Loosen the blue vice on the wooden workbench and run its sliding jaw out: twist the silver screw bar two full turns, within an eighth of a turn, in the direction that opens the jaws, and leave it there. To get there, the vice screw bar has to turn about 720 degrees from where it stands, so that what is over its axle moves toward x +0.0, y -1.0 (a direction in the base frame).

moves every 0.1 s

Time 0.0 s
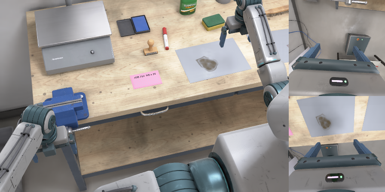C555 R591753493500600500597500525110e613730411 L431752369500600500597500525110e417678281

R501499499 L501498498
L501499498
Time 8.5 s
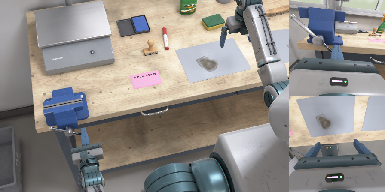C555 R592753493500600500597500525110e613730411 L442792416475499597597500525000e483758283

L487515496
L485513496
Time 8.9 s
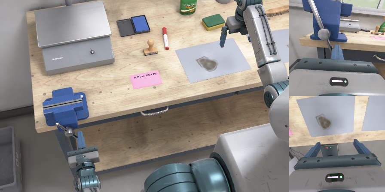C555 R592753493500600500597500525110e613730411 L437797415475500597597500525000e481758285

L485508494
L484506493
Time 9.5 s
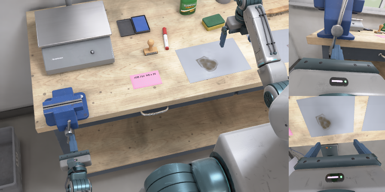C555 R592753494500600500597500525110e613730411 L430799413475499597597500525000e476756286

L480497494
L482495495
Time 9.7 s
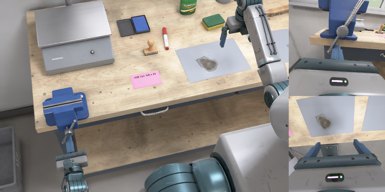C555 R592753493500600500597500525110e613730411 L427799412475500597597500525000e474755286

L483493494
R501498499 L484490494
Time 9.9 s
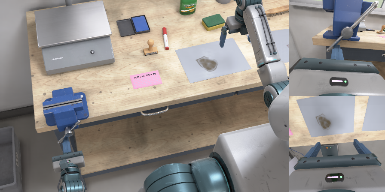C555 R591753494500600500597500525110e613730411 L424798411475500597597500525000e472754286

L485488494
L486485495
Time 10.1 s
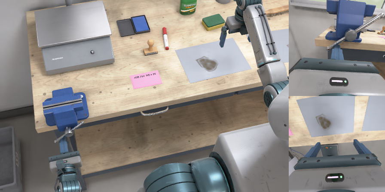C555 R592753494500600500597500525110e613730411 L421796410475500597597500525000e470753285

L488484495
L490483496
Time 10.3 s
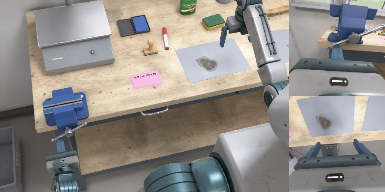C555 R592753494500600500597500525110e613730411 L419794410475500597597500525000e468752284

L491483497
L493483499
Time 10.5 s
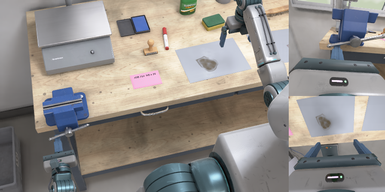C555 R591753494500600500597500525110e613730411 L417792409475500597597500525000e467751283

R501499499 L494484500
L497488500
